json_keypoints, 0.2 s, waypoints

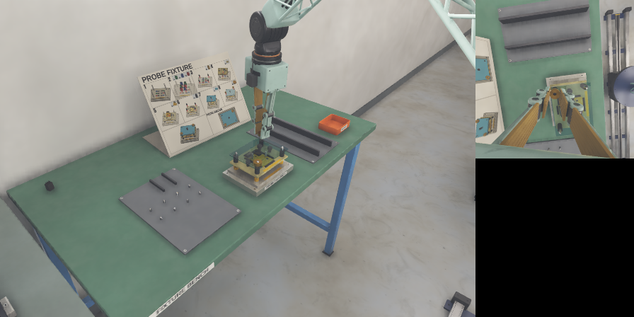R 898 -262 128, 1 0 -100, -97 26 0, 25. Base. Camera 277 534 710, 55 -60 -57, -73 -68 1
{"arm": {"points": [897.3, -262.8, 248.4, 919.7, -268.1, 128.4, 876.1, -256.5, 128.3]}, "base": [0.0, 0.0, 0.000]}

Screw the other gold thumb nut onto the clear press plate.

{"arm": {"points": [897.4, -261.3, 243.4, 913.4, -265.9, 123.3, 881.0, -257.2, 123.4]}, "base": [0.0, -0.1, 0.000]}
